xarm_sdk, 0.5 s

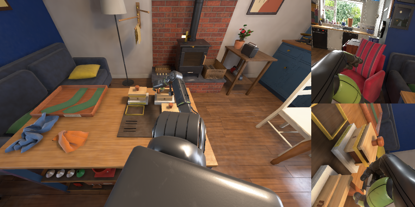R 253 -752 121, 15 -48 -87, 97 23 4, 15, tips 15 26 124, 15 68 126, 6 44 72, -10 41 64, -22 40 58. L 489 221 338, 71 -42 -56, -67 -64 -38, 96, tips 15 12 123, 21 -106 124, 4 -106 125, -13 -107 122, -28 -104 102. Base. Head -71 43. Camera 47 -81 642, 23 -69 -69, -95 -32 0
right.set_servo_cartesian([253.0, -751.6, 121.3, 177.6, 29.8, 102.1])
right.set_gripper_position(134)
right.move_thumb(15.0, 25.8, 124.1)
right.move_index(15.1, 68.4, 125.6)
right.move_middle(5.9, 43.6, 72.0)
right.move_ring(-9.8, 41.0, 64.2)
right.move_little(-21.7, 39.6, 57.9)
left.set_servo_cartesian([488.6, 220.7, 337.7, -146.2, -47.6, -72.8])
left.set_gripper_position(850)
left.move_thumb(15.0, 12.0, 123.1)
left.move_index(21.1, -105.6, 124.2)
left.move_middle(4.0, -106.2, 125.3)
left.move_ring(-12.6, -106.9, 121.5)
left.move_little(-28.2, -104.4, 102.2)
base.move(0.0, 0.0, 0.0)
head.move(-71.3, 43.2)

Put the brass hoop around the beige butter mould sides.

right.set_servo_cartesian([279.9, -712.6, 142.8, 177.9, 23.3, 83.0])
right.set_gripper_position(132)
right.move_thumb(14.9, 26.1, 124.0)
right.move_index(14.6, 68.6, 125.1)
right.move_middle(6.0, 43.6, 73.7)
right.move_ring(-9.8, 40.6, 65.1)
right.move_little(-20.8, 38.6, 60.0)
left.set_servo_cartesian([488.6, 221.0, 337.6, -146.2, -47.6, -72.8])
